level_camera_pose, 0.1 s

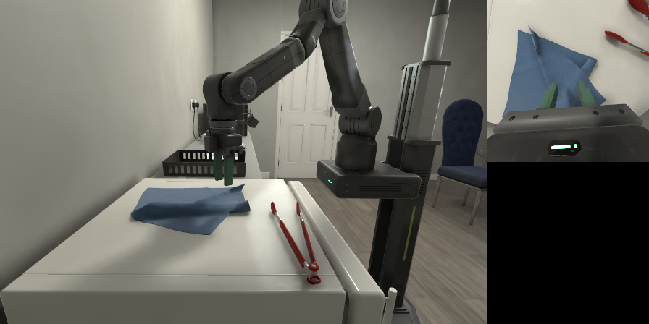R -50 195 599, 0 100 0, 56 0 -83, 40. Camera 1124, 0 24 97, 100 -1 0
R487549400500600500556500417040

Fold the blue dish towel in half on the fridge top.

R483548388500600500554500416040
